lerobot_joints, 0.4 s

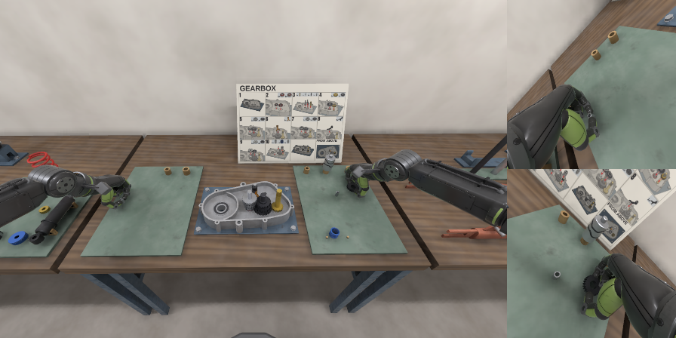R joints 73 57 -88 80 70 -42 22, 583 -351 -4, -3 -1 -100, 99 15 -4, 19, tips 17 23 107, 17 69 107, 6 44 66, -10 40 59, -21 40 53. L joints 65 72 -80 86 79 -41 7, 522 432 2, -4 0 -100, -99 17 4, 0, tips 17 -35 106, 19 -56 108, 6 -44 67, -10 -41 60, -21 -40 54. Torso joints 336. Base. Head 0 43. Camera 105 1 542, 73 0 -68, 0 -100 0
{"right_j1.pos": 72.7, "right_j2.pos": 57.2, "right_j3.pos": -88.4, "right_j4.pos": 79.9, "right_j5.pos": 69.9, "right_j6.pos": -42.4, "right_j7.pos": 21.8, "right_grip.pos": 19, "right_thumb_x.pos": 16.5, "right_thumb_y.pos": 22.8, "right_thumb_z.pos": 106.5, "right_index_x.pos": 17.0, "right_index_y.pos": 69.3, "right_index_z.pos": 107.2, "right_middle_x.pos": 6.5, "right_middle_y.pos": 43.6, "right_middle_z.pos": 66.2, "right_ring_x.pos": -9.5, "right_ring_y.pos": 40.3, "right_ring_z.pos": 58.6, "right_little_x.pos": -21.3, "right_little_y.pos": 40.2, "right_little_z.pos": 53.5, "left_j1.pos": 64.6, "left_j2.pos": 71.7, "left_j3.pos": -80.0, "left_j4.pos": 86.0, "left_j5.pos": 78.7, "left_j6.pos": -40.6, "left_j7.pos": 7.4, "left_grip.pos": 0, "left_thumb_x.pos": 17.4, "left_thumb_y.pos": -34.6, "left_thumb_z.pos": 106.3, "left_index_x.pos": 18.6, "left_index_y.pos": -55.6, "left_index_z.pos": 107.9, "left_middle_x.pos": 6.5, "left_middle_y.pos": -43.8, "left_middle_z.pos": 67.3, "left_ring_x.pos": -9.6, "left_ring_y.pos": -40.7, "left_ring_z.pos": 60.0, "left_little_x.pos": -21.1, "left_little_y.pos": -39.8, "left_little_z.pos": 54.4, "t1.pos": 336.0, "forward.pos": 0.0, "left.pos": 0.0, "turn_left.pos": 0.0, "pan.pos": 0.0, "tilt.pos": 43.0}

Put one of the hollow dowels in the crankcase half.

{"right_j1.pos": 73.6, "right_j2.pos": 57.5, "right_j3.pos": -87.9, "right_j4.pos": 80.8, "right_j5.pos": 70.0, "right_j6.pos": -43.8, "right_j7.pos": 22.0, "right_grip.pos": 4, "right_thumb_x.pos": 16.5, "right_thumb_y.pos": 25.6, "right_thumb_z.pos": 105.4, "right_index_x.pos": 17.1, "right_index_y.pos": 65.1, "right_index_z.pos": 106.2, "right_middle_x.pos": 6.5, "right_middle_y.pos": 44.4, "right_middle_z.pos": 64.4, "right_ring_x.pos": -10.2, "right_ring_y.pos": 42.9, "right_ring_z.pos": 56.9, "right_little_x.pos": -21.4, "right_little_y.pos": 41.5, "right_little_z.pos": 52.6, "left_j1.pos": 65.4, "left_j2.pos": 72.4, "left_j3.pos": -79.3, "left_j4.pos": 86.8, "left_j5.pos": 79.1, "left_j6.pos": -42.1, "left_j7.pos": 7.3, "left_grip.pos": 0, "left_thumb_x.pos": 17.7, "left_thumb_y.pos": -36.7, "left_thumb_z.pos": 105.7, "left_index_x.pos": 19.2, "left_index_y.pos": -52.8, "left_index_z.pos": 106.5, "left_middle_x.pos": 6.5, "left_middle_y.pos": -43.8, "left_middle_z.pos": 68.0, "left_ring_x.pos": -9.7, "left_ring_y.pos": -40.8, "left_ring_z.pos": 59.9, "left_little_x.pos": -21.1, "left_little_y.pos": -40.7, "left_little_z.pos": 54.7, "t1.pos": 336.0, "forward.pos": -0.2, "left.pos": -0.2, "turn_left.pos": 0.0, "pan.pos": 0.1, "tilt.pos": 43.0}
